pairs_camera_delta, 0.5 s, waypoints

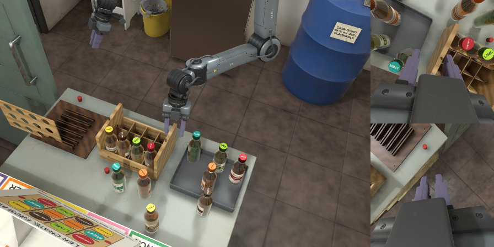R -391 -343 1489, -40 71 59, -52 -70 49, 15. L -40 30 1276, -10 83 55, -99 -14 3, 46. Base. Camera 2134, 6 -60 -80

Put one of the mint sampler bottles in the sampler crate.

R: position x=+0 y=+0 z=+0 rotation rx=+0.0 ry=+0.0 rz=+0.1 | L: position x=+87 y=-15 z=+35 rotation rx=+0.0 ry=+0.1 rz=-0.2 | base forward=+0 left=+0 turn_left=+0.0
